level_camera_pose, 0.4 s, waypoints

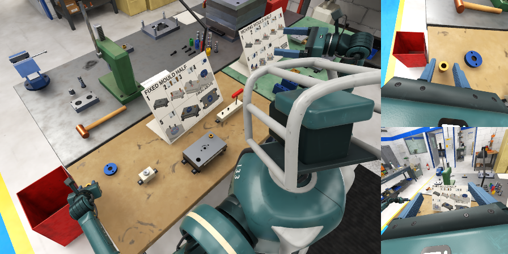R 287 415 691, -88 16 45, 44 -8 89, 110. L -457 894 423, -35 64 69, 89 0 45, 42. Base. Camera 948, -2 77 63, 100 3 0
R572604423412516545544492589110 L386724356465564569589500545042 B500500500

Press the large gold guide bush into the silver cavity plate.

L385725357465564569589500545042
